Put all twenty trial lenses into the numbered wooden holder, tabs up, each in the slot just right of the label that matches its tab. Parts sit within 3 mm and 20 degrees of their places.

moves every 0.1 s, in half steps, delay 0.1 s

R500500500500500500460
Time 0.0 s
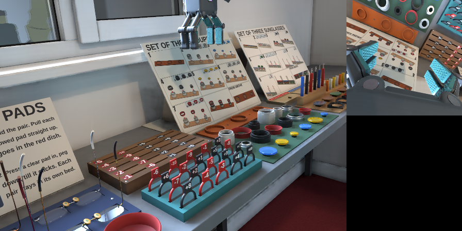C517 R520519467500600500438501422112e609407407

R491498491500494500460
R478496478500482500460
R467498468500474500460
R458500461500468500460
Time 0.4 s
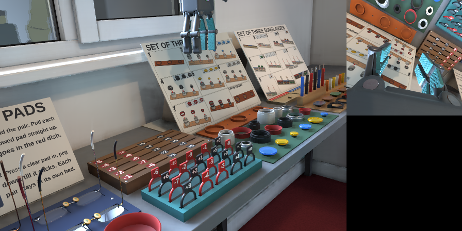C517 R516518463501600500447501415056e608408408

R454502457500464500460
R454504455500464500481
R456508455500464502500
R456512457500464502500
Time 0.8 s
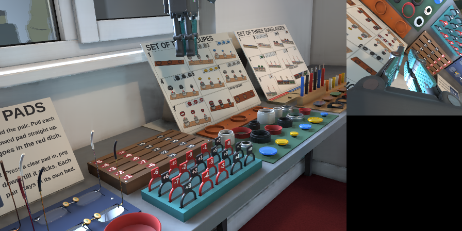C517 R507519454501600501469501405013e605409409

R456516459500466500500
R456518457500466500500
R458522459500464502500
R458524461498464502500
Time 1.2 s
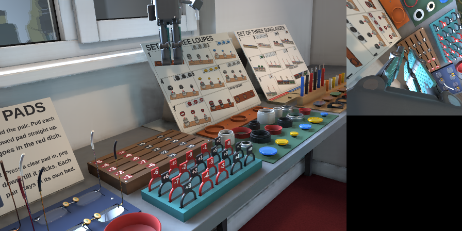C517 R496524444500600501500501400013e598412412

R460526462498464500500
R462530462500464500500
R464534462500464502500
R463536466500466502500
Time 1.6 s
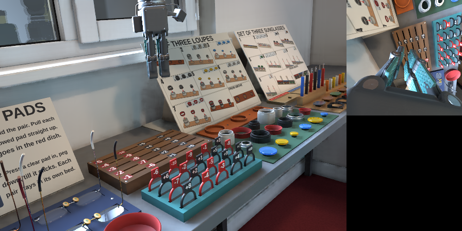C517 R488531435501600501528501404013e591416416

R465542468500466502500
R467544468500464500500
R475540473500466500500
R482532482500472502500e483522526
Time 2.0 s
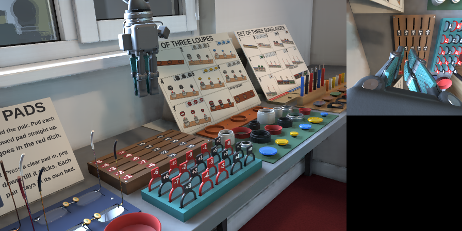C517 R481539429501600501550500413013e585420419

R489520489500482502500
hold
hold
hold
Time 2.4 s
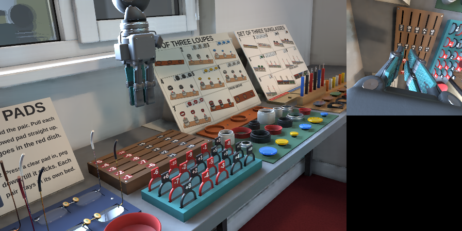C517 R479543427500600501559501420013e582424422

R503500494
R504506462500496500500
R508510424500492500500
R512516403500490500500
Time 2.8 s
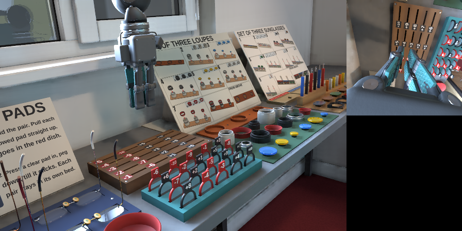C517 R480544419500600501562501421013e581422419

R513522397500490500500
R513528395500490500500
R513530395500490500500
R513532397498492500500
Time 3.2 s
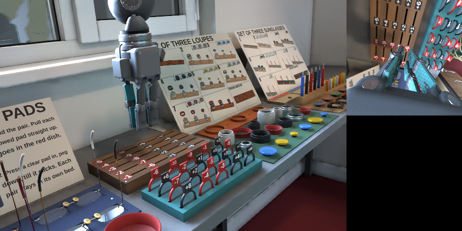C517 R483549399500600501567501426013e579420411

R512536403498492500500
R510536419498492500500
R508532441500494500500
R505518468
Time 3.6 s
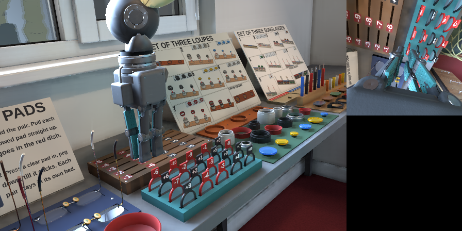C517 R486557379500600501571501430013e573419400

hold
R500500500498500500500
hold
R498502500
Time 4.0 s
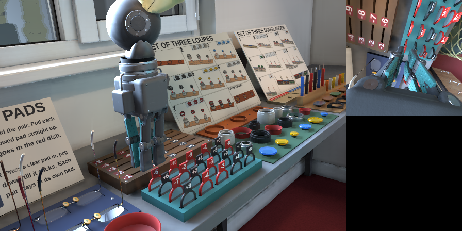C517 R486559377500600501572501430013e571419398

R498516502
R498530504
R498534502
R500526500
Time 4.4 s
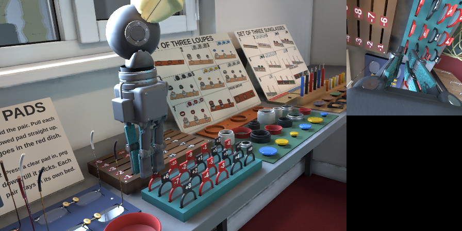C517 R485564378500600501572500430013e568421398

R502512500
hold
R500500500
hold
R500500500500500498487
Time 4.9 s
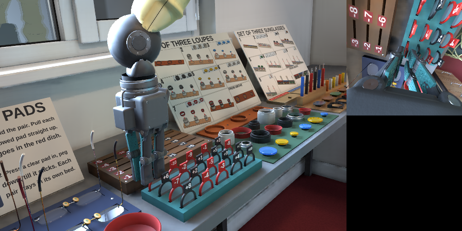C517 R486566378500600501572501430013e567422398

hold
hold
hold
R500498500
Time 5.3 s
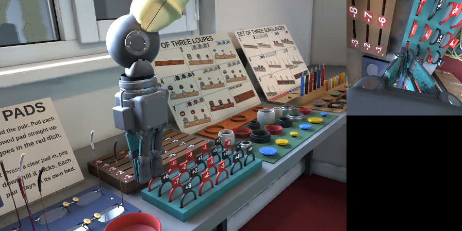C517 R486566378501600501572500430003e566422398

R500492500
R500484498
R500472498
R499464506
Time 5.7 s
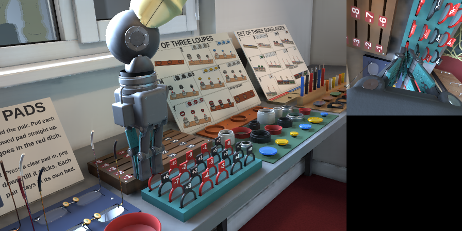C517 R486562378501600501572500430003e568421398

R501466534
R501474564
R504482581
R506488583
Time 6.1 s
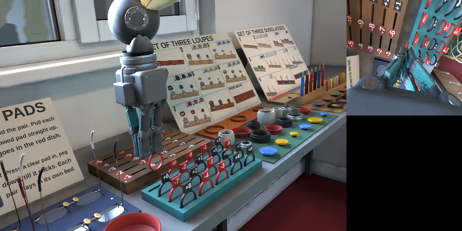C517 R486556390501600500572500430003e575420406

R504494575
R504502561
R501514534
R499520510
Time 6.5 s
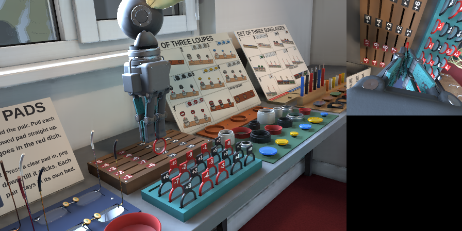C517 R487557402501600500572499430003e577422414

R500514500
hold
hold
hold
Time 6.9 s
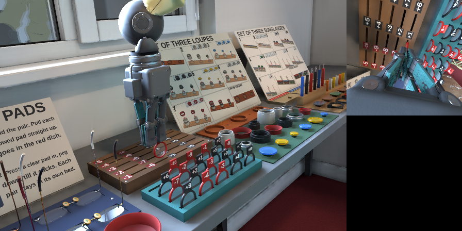C517 R487558403501600501572500430003e576422413

R498504498
R500508498
R500510500
R500510500
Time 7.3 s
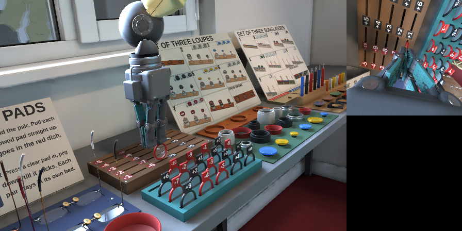C517 R487560402501600501572500430003e575422413

R500506498
hold
R500500500
hold
R500502500
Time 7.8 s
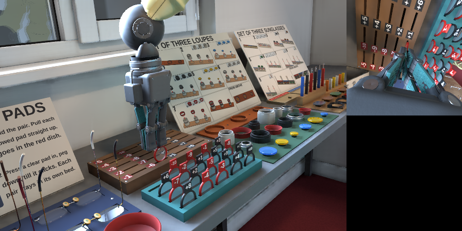C517 R487561402501600501572500430003e575423413

R500514500
R500524500
R500520500
R500510498500500502514
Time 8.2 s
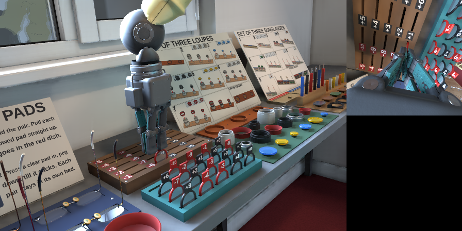C517 R487564402501600501572500430003e573424413

R500504498500500502507
hold
R500500500
R500494500
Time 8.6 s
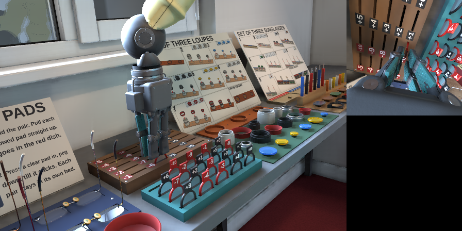C517 R487565402500600501572500430013e572424413

R500476500e516494506
R502458496e526486503
R511458475e525480489
R519470454
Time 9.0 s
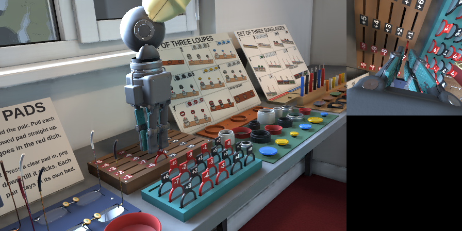C517 R487559401500600501571500430013e577421413

R526492438
R527506434
R521516450
R513520469
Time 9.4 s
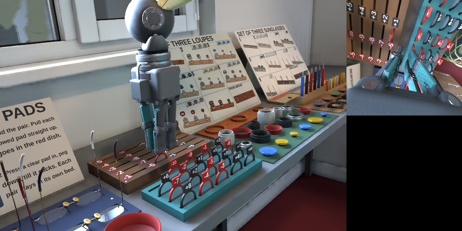C517 R492557390500600501571501430013e578418406

R505532486
R502540496
R500528500
hold
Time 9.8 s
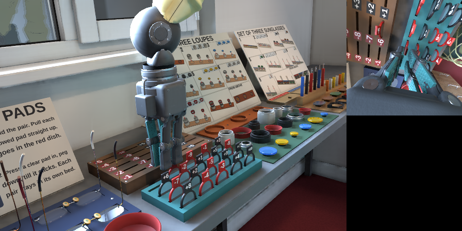C517 R494564386501600501571500430013e574419404

hold
R500500500
hold
hold
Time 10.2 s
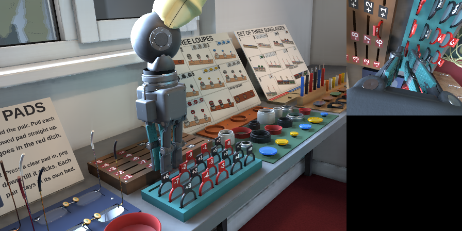C517 R494565386500600501571500430013e573420404

R500500500
hold
hold
R500500500500500500487
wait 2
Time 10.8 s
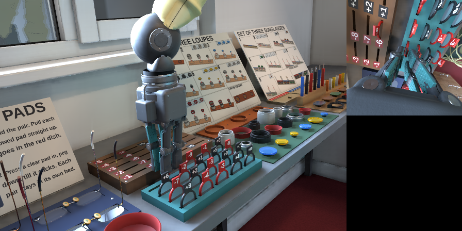C517 R494566386500600501571500430013e573420404

hold
hold
hold
R500496498
R500490498
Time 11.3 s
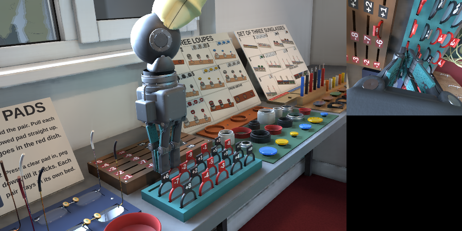C517 R494565386500600501571500430003e573420404

R500478500
R500466500
R491454511
R477444530
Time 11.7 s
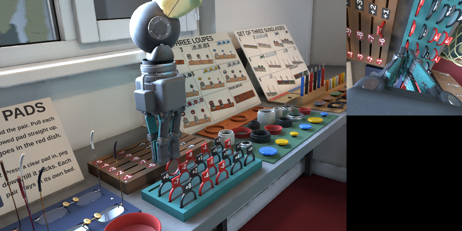C517 R494560386500600501571500430003e576418404

R463446550
R451460567
R444478575
R442494576
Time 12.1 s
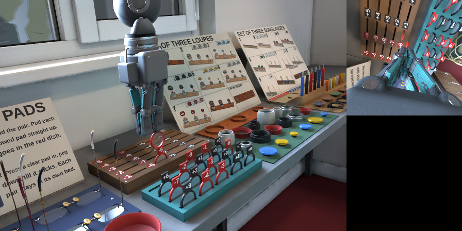C517 R483549400501600500572499430003e578421413

R442508576
R442520576
R447528569
R458532558
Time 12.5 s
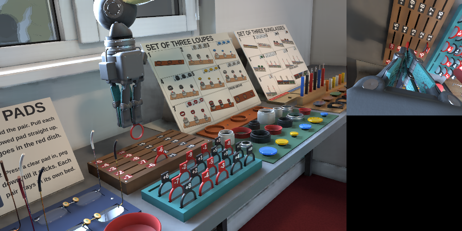C517 R470552417501600500572499430003e570430421

R472530539
R486528515
R498526500
R502524498
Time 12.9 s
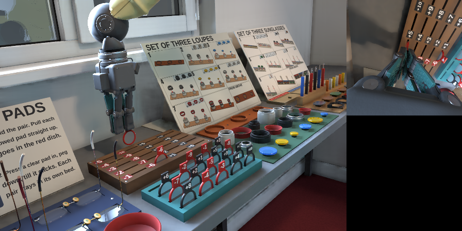C517 R466559422501600500572500430003e566434423

R500518500
hold
hold
hold
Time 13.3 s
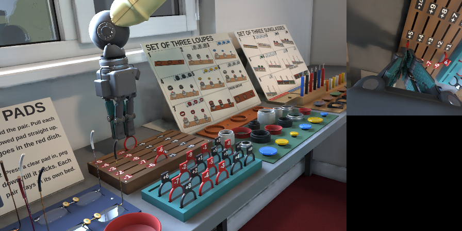C517 R466561422501600500572500430003e565435424

R500512498e495506506
R500526498e491512505
R500522500e492510501
R500508500500500500514e496504502
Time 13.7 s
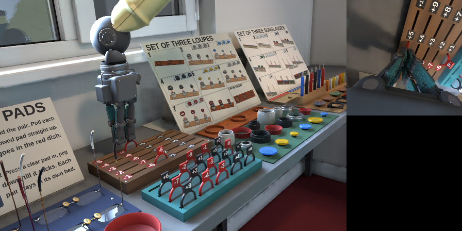C517 R466565422501600500572500430003e563437424

R500500500500500500507e498500500
hold
hold
R500494498
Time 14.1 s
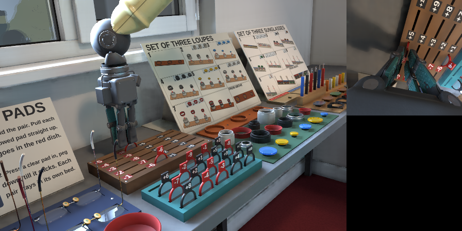C517 R466565422501600500572500430013e563437424

R500476498
R504456496
R524448480
R548454463
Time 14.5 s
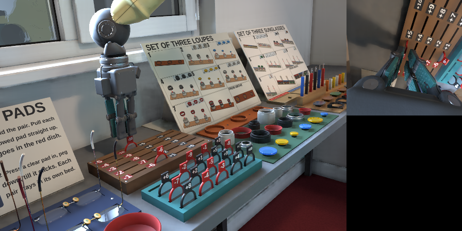C517 R469557420501600500572500430013e568432423

R566468448
R575480439
R579494438e549458475
R581504438e545464476
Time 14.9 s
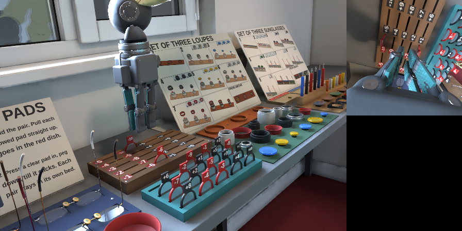C517 R482552409500600501572500430013e576424418

R579514438500498500500e537468472
R574522441e527474471
R555524457500500498500e514486479
R535526473e499496488
